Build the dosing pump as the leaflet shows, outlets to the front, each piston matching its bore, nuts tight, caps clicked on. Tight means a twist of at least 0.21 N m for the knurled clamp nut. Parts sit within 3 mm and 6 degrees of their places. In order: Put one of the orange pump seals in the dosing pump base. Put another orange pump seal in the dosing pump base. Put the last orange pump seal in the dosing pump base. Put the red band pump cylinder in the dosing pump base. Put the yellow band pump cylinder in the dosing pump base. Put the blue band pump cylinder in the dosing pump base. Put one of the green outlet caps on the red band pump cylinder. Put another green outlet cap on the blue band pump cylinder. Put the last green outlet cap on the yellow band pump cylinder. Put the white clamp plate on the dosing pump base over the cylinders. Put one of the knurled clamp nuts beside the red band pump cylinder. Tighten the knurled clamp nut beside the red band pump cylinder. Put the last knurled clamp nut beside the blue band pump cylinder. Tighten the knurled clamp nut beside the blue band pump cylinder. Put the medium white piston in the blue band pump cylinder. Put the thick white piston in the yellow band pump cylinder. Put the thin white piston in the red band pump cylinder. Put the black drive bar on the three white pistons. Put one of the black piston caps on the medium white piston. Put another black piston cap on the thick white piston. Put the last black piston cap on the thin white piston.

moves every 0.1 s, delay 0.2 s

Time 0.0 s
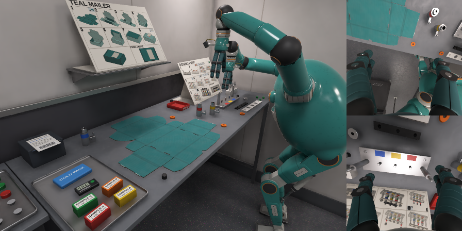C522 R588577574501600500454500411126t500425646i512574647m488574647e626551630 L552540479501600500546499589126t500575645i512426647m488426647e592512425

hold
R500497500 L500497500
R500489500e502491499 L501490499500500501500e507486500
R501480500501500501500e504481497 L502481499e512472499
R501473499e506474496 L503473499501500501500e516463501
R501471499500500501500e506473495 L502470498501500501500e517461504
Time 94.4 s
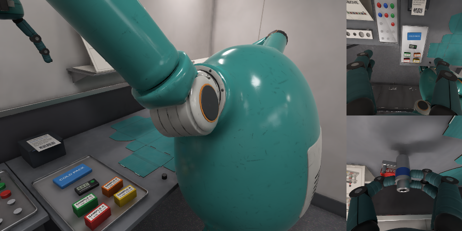C522 R527595534450582528452501412024t500476629i512518631m488516631e617507497 L405513369501600500562499579126t500575645i512426647m488426647e456467315

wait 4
R498503501497500496500
R497507501495500493500t500512495i500486492m500491496
R497508501496500493500
R498506501497500494500
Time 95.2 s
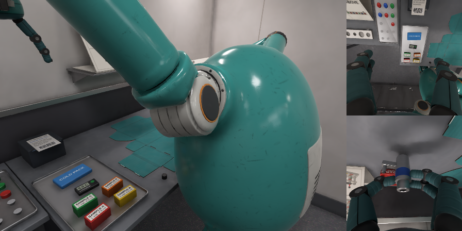C522 R527596534453584525452500412024t500476629i512518631m488516631e617509498 L406513369501600500562499579126t500575645i512426647m488426647e456467315

R499506500
R500506500
R501504499
hold
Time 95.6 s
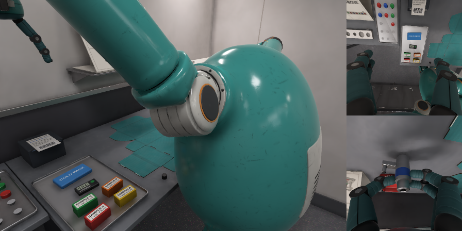C522 R526600535458588522452500412024t500476630i512518631m488516631e615514501 L405513369501600500562499579126t500575645i512426647m488426647e456467315

R500501500
hold
hold
Rt500506497i500493496m500495498
R500499500t500500501i500499500m500499500
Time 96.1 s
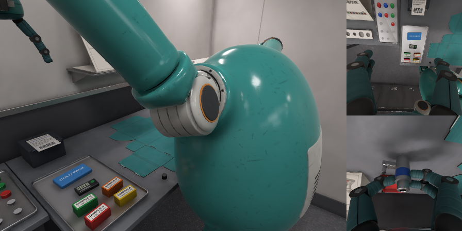C522 R526600535458588522452500412024t500476630i512518631m488516631e615515501 L405513369501600500562499579126t500575645i512426647m488426647e456467316

Rt500498500i500502500m500501500
R499497500t500498500i500503500m500503500
R499487500t500497499i500505500m500504500
R500476500t500494499i500509500m500511500
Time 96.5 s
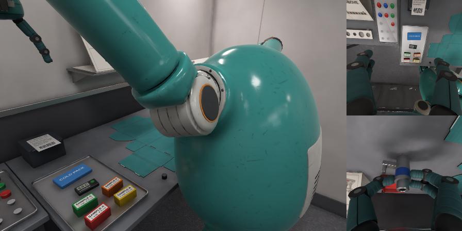C522 R526600535459588522452500412027t500474630i512518631m488517631e615515501 L405513369501600500562499579126t500575645i512426647m488426647e456467316

R500472499i500508500
R500476499t500498500
R500485500t500501500
hold
